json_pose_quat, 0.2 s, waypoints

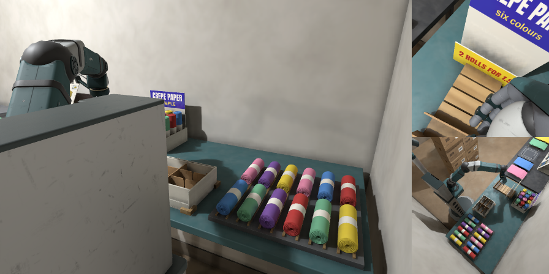R 447 -480 143, 22 47 -85, -13 -85 -51, 11, tips 15 34 124, 22 60 125, 5 60 125. Base. Camera -343 159 432, 43 -84 -32, -89 -46 0
{"arm": {"position": [0.447, -0.480, 0.143], "rotation": [0.256, -0.958, 0.093, -0.090], "gripper": 0.011, "thumb": [0.015, 0.034, 0.124], "index": [0.022, 0.060, 0.125], "middle": [0.005, 0.060, 0.125]}, "base": [0.000, 0.000, 0.000]}

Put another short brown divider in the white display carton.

{"arm": {"position": [0.450, -0.478, 0.136], "rotation": [0.208, -0.965, 0.082, -0.135], "gripper": 0.012, "middle": [0.005, 0.059, 0.125]}}
